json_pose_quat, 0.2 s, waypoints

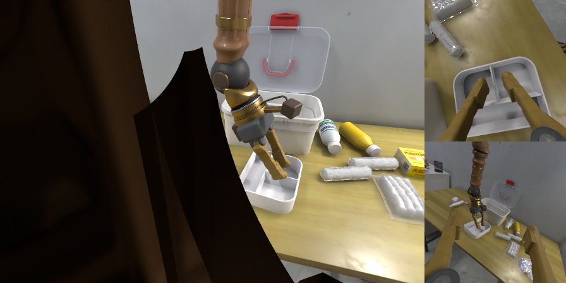R 348 21 342, 32 94 -15, 95 -31 5, 100. L 428 322 57, 31 -45 -84, -82 -57 1, 24. Head 60 32. Camera 134 78 345, 41 74 -53, 87 -50 -2
{"right": {"position": [0.348, 0.021, 0.342], "rotation": [0.367, -0.604, -0.456, -0.541], "gripper": 0.100}, "left": {"position": [0.428, 0.322, 0.057], "rotation": [0.136, 0.850, -0.443, 0.251], "gripper": 0.024}, "head": [1.050, 0.551]}

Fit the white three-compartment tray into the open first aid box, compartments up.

{"right": {"rotation": [0.368, -0.603, -0.456, -0.541]}, "left": {"position": [0.433, 0.319, 0.032], "rotation": [0.135, 0.850, -0.442, 0.253]}}
